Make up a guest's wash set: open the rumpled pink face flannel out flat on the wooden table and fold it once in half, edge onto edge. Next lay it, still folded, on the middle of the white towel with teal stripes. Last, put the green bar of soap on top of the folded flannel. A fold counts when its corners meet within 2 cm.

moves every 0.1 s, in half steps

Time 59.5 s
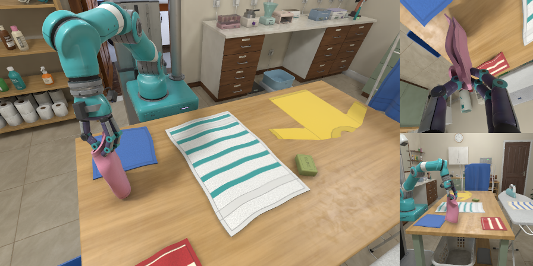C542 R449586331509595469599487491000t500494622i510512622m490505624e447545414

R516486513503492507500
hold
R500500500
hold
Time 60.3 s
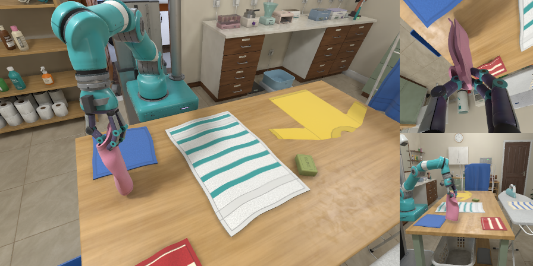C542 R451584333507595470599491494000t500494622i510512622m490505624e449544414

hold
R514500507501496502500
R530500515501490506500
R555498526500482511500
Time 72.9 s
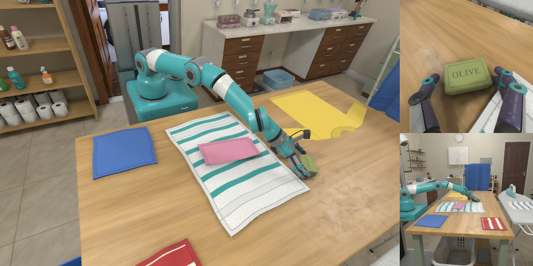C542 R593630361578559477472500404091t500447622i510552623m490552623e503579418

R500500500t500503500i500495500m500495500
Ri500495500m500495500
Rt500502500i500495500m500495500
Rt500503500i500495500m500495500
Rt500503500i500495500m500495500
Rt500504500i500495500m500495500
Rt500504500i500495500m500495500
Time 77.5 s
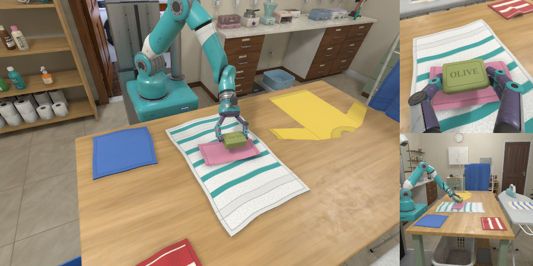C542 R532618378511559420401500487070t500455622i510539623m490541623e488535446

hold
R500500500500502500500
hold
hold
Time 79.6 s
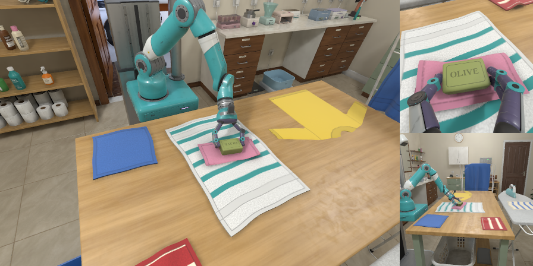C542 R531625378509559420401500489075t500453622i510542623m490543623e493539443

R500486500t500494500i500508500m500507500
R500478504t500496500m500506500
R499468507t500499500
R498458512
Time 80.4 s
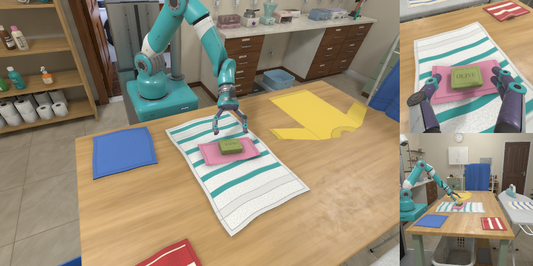C542 R531613381509559420401500489085t500450622i510549623m490549623e486532449

hold
hold
hold
R499490507502498499500t500493500i500507500m500507500
R497478514506496499500t500489501i500510501m500510501
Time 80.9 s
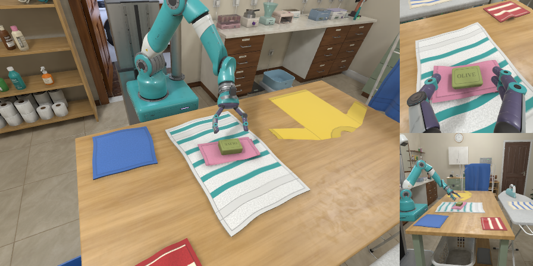C542 R531611382510560420401500488092t500446622i510552623m490553624e485531450

R497458523512496502500
R496444530514494503500i500508500m500508500
R494436537517494504500t500496499m500504499
R494436537517494504500
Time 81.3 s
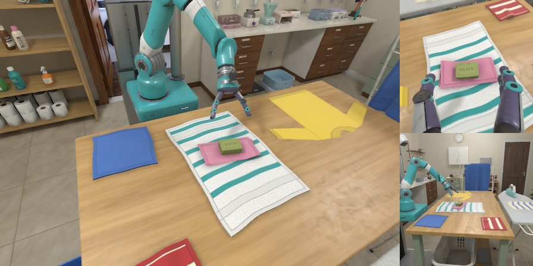C542 R529599389512568427401500484106t500438623i510563623m490562624e475526455

R497450528514494503500
R498468516510496502500t500499500
R501484506
R501496502
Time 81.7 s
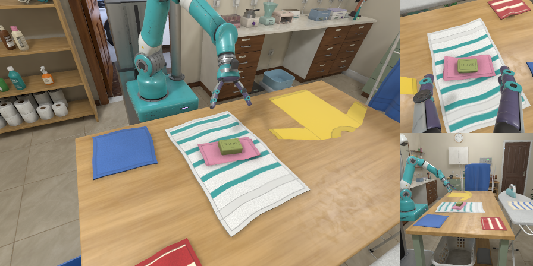C542 R529594393513572432402499481106t500436622i510563623m490562623e470523458

hold
hold
hold
hold
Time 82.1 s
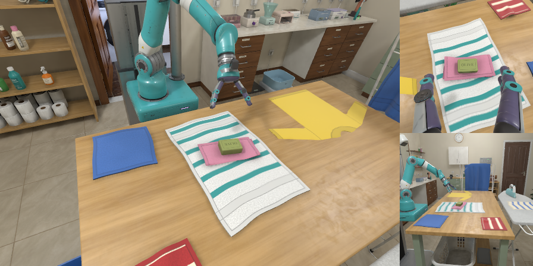C542 R529594392512572432402499481106t500436622i510563623m490562623e470523458

hold
hold
hold
hold
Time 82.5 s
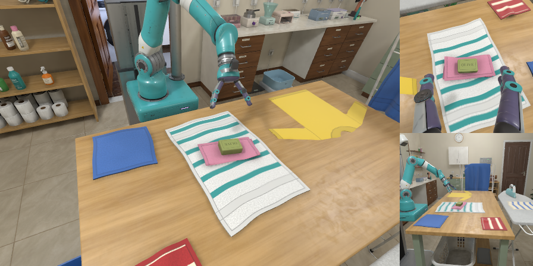C542 R529594392512572432402499481106t500436622i510563623m490562623e470523458

done
